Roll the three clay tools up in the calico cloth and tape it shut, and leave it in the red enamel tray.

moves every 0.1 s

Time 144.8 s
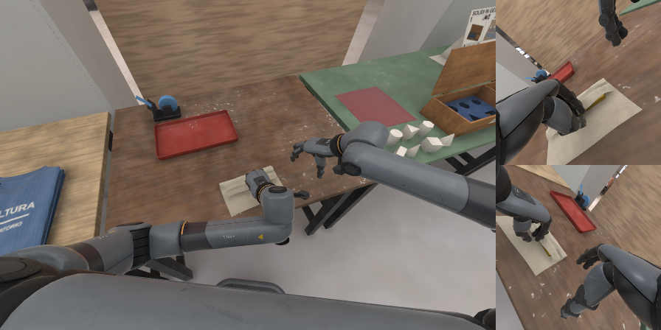C554 R552630345500600501431500573086t517495624i528597624m506598624r487541567e624564258 L512646332493598517536518409006t516464624i524442625m506442625r487460567e437610277 E506554

L501505499
L501509498
L501509498
L500507498
L500505499
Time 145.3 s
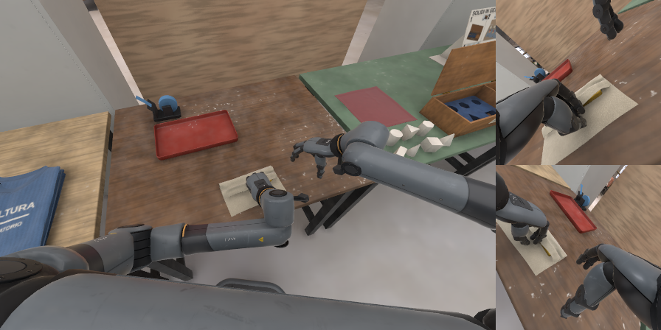C554 R552630345500600501431500573086t517495624i528597624m506598624r487541567e624564259 L513650331494598517536518409006t517464624i524442625m506442625r487460567e437611276 E506554

L499504500
hold
hold
L499503500499500500500t500504500i500498500m500498500
L500503500498500499500t500505500
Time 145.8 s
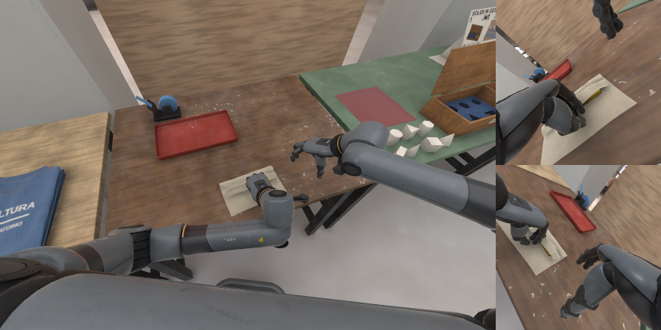C554 R552630345500600501431500573086t517495624i528597624m506598624r487541567e624564259 L513650331494598516536517408005t517463623i525442625m506441625r487460567e437611276 E506554

L500503500498500499500i500498500
Lt500506501
Lt501507502
hold
Lt501510502i500497500m500497500
L500502499498500500500t500511502
L501503498497500499500t500512502
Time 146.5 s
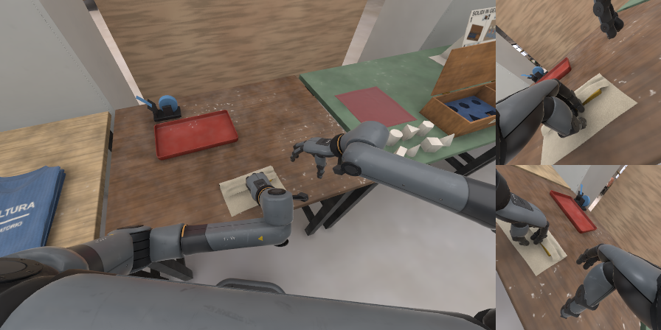C554 R552630345500600501431500573086t517495624i528597624m506598624r487541567e624564259 L513650331495599514537515408011t518466623i525438625m506438625r487460567e437611275 E506554

L501503498
Lt500511502
hold
Lt499510502
hold
Lt499512501i500498500m500497500
